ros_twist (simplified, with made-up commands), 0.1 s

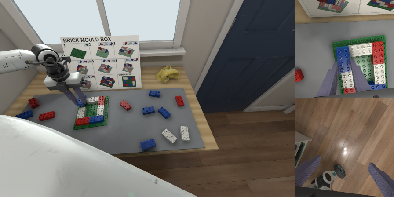R 271 -500 121, 0 0 -100, -71 -71 0, 128. L 342 488 62, 0 0 -100, 53 -85 0, 30. Base. Head 22 51. Camera 140 28 531, 58 24 -78, 38 -93 0

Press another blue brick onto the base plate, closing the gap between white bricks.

right_twist: {linear: {x: 0.000, y: 0.000, z: 0.000}, angular: {x: 0.00, y: 0.00, z: 0.00}}
right_gripper: {position: 0.128}
left_twist: {linear: {x: -0.003, y: -0.004, z: -0.037}, angular: {x: 0.00, y: 0.00, z: 0.00}}
left_gripper: {position: 0.021}
cmd_vel: {linear: {x: 0.000, y: 0.000}, angular: {z: 0.00}}
head: {pan: 0.00, tilt: 0.00}
